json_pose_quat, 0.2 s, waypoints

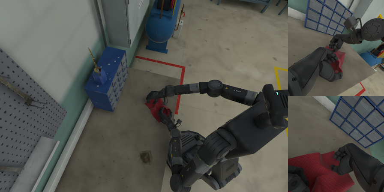R 517 259 16, -1 11 -99, 67 74 7, 22, tips 15 28 124, 21 65 125, 4 65 125, -12 66 122, -28 68 109. L 388 198 42, 61 -67 -42, -76 -64 -7, 46, tips 15 -16 124, 21 -77 126, 4 -77 126, -13 -78 121, -27 -80 109. Camera 84 637 1169, 39 -27 -88, -51 -86 4
{"right": {"position": [0.517, 0.259, 0.016], "rotation": [0.025, -0.355, -0.933, -0.048], "gripper": 0.022, "thumb": [0.015, 0.028, 0.124], "index": [0.021, 0.065, 0.125], "middle": [0.004, 0.065, 0.125], "ring": [-0.012, 0.066, 0.122], "little": [-0.028, 0.068, 0.109]}, "left": {"position": [0.388, 0.198, 0.042], "rotation": [0.197, 0.757, -0.373, 0.499], "gripper": 0.046, "thumb": [0.015, -0.016, 0.124], "index": [0.021, -0.077, 0.126], "middle": [0.004, -0.077, 0.126], "ring": [-0.013, -0.078, 0.121], "little": [-0.027, -0.080, 0.109]}}

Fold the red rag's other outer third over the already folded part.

{"right": {"position": [0.517, 0.258, 0.014], "rotation": [0.024, -0.356, -0.933, -0.049], "gripper": 0.025, "thumb": [0.015, 0.025, 0.125], "index": [0.021, 0.065, 0.126], "middle": [0.004, 0.066, 0.125]}, "left": {"position": [0.366, 0.209, 0.054], "rotation": [0.185, 0.766, -0.353, 0.504], "index": [0.021, -0.078, 0.125], "middle": [0.004, -0.078, 0.126], "little": [-0.028, -0.080, 0.109]}}
